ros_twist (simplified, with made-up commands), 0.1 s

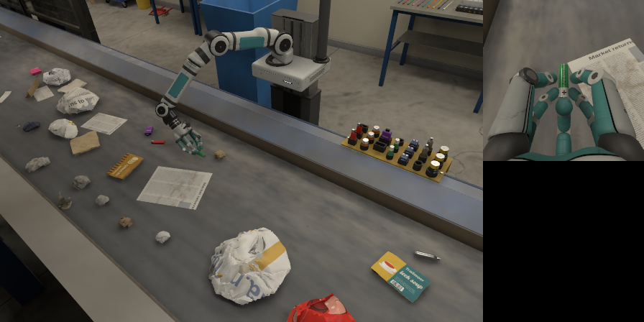R 676 -61 92, -2 72 -69, 61 -54 -58, 28, tips 0 -30 147, 30 -10 146, 10 11 148, 13 -17 93, -13 -6 148. Base. Camera 1474 1055 1189, -53 -53 -66, -65 75 -8

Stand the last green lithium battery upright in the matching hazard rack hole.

twist: {linear: {x: -0.003, y: -0.001, z: 0.010}, angular: {x: 0.00, y: 0.00, z: 0.00}}
gripper: {position: 0.013}
thumb: {thumb_x: 0.000, thumb_y: 0.000, thumb_z: 0.000}
index: {index_x: 0.000, index_y: 0.000, index_z: 0.000}
middle: {middle_x: 0.000, middle_y: 0.000, middle_z: 0.000}
ring: {ring_x: 0.000, ring_y: 0.000, ring_z: 0.000}
little: {little_x: 0.000, little_y: 0.000, little_z: 0.000}
cmd_vel: {linear: {x: 0.000, y: 0.000}, angular: {z: 0.00}}
